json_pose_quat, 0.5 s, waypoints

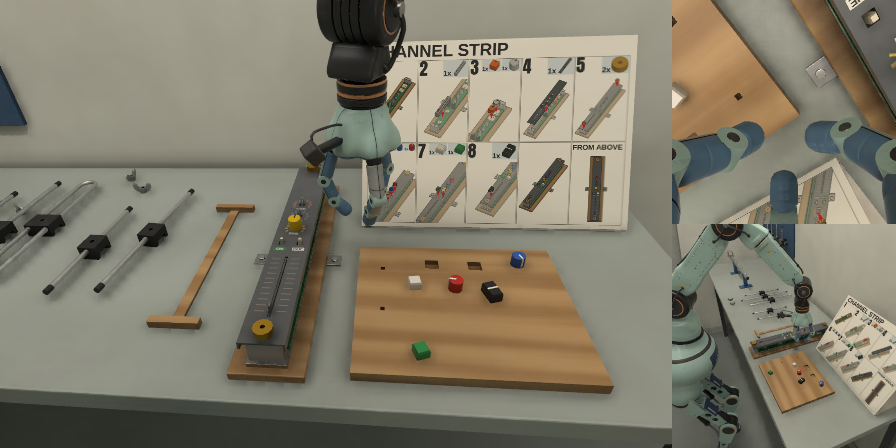R 476 -52 84, 0 1 -100, 76 65 0, 29, tips 0 -22 147, 20 12 146, -20 11 147. Base. Camera -8 -226 404, 76 34 -56, 38 -92 -5
{"arm": {"position": [0.476, -0.052, 0.084], "rotation": [0.002, -0.418, -0.909, -0.002], "gripper": 0.029, "thumb": [0.000, -0.022, 0.147], "index": [0.020, 0.012, 0.146], "middle": [-0.020, 0.011, 0.147]}, "base": [0.000, 0.000, 0.000]}

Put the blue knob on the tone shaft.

{"arm": {"position": [0.491, -0.119, 0.080], "rotation": [0.003, -0.662, -0.750, -0.001], "gripper": 0.030, "middle": [-0.020, 0.012, 0.147]}}
